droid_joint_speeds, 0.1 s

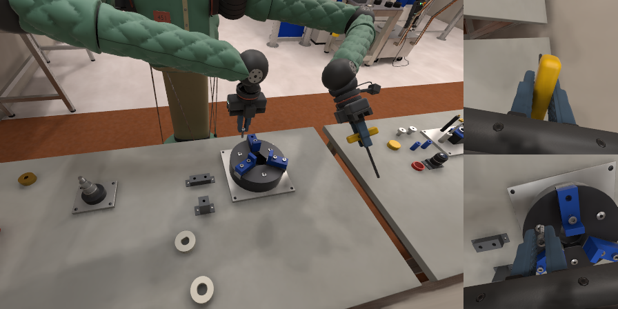R joints 102 5 -105 102 -81 74 -93, 615 237 171, 0 -1 -100, -12 99 -1, 12. L joints 61 81 -64 120 -146 69 131, 757 568 231, 73 34 -60, 69 -28 67, 17. Torso joints 681. Camera 1131 113 648, -64 12 -76, 11 99 6

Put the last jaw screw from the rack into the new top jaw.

[0.01, -0.20, 0.04, -0.07, 0.03, 0.00, 0.13, 1.00, 0.00, -0.01, 0.00, 0.00, 0.00, 0.01, 0.00, 1.00, 0.000]
